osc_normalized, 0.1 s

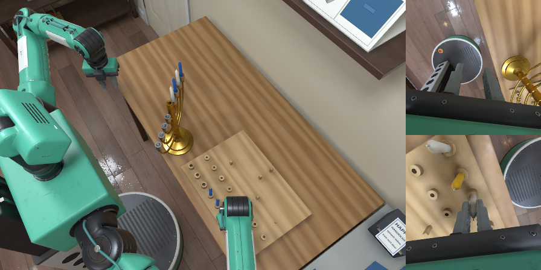R 413 -351 79, 0 0 -100, -95 32 0, 11. L 326 289 282, 0 0 -100, 83 -56 0, 34. Base. Camera 226 -487 1146, 26 40 -88, 81 -58 -3

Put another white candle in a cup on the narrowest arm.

[0.000, 0.000, 0.000, 0.000, 0.000, 0.000, 1.00, 0.000, 0.000, 0.000, 0.000, 0.000, 0.000, 0.39, 0.000, 0.000, 0.000]
